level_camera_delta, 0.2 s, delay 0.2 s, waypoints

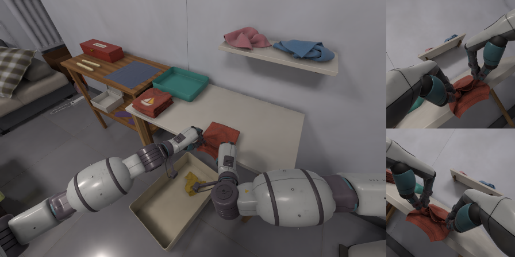R 133 590 394, 13 75 64, 22 -66 72, 0, tips 19 51 154, 30 62 155, 6 63 155. L 35 590 451, 51 75 42, -52 66 -54, 0, tips 21 -48 154, 30 -65 155, 6 -62 153. Base. Head 12 48. Camera 1380, 0 74 67, 100 0 0

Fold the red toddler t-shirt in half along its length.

R499496500499500501500t503511497i500494498m501497498 L499497500499500500500t502482494i499514495m500502499 B500500500 E501504
